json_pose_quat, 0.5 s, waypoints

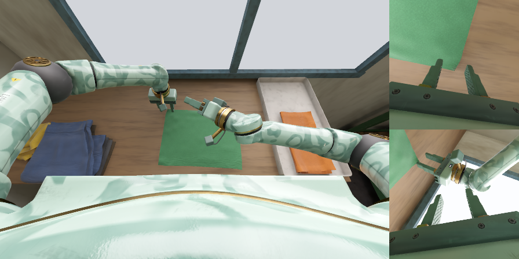R 407 7 1014, 62 73 -30, -22 52 82, 45. L 499 133 841, 0 0 -100, 5 100 0, 45. Base. Head 0 64. Camera 105 0 1426, 44 0 -90, 0 -100 0
{"right": {"position": [0.407, 0.007, 1.014], "rotation": [0.344, 0.072, 0.802, 0.483], "gripper": 0.045}, "left": {"position": [0.499, 0.133, 0.841], "rotation": [0.002, -0.024, -1.000, -0.001], "gripper": 0.045}, "base": [0.000, 0.000, 0.000], "head": [-0.001, 1.118]}

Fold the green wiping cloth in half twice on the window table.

{"right": {"position": [0.353, 0.064, 0.976], "rotation": [0.146, 0.120, 0.906, 0.378]}, "left": {"position": [0.498, 0.133, 0.841]}}
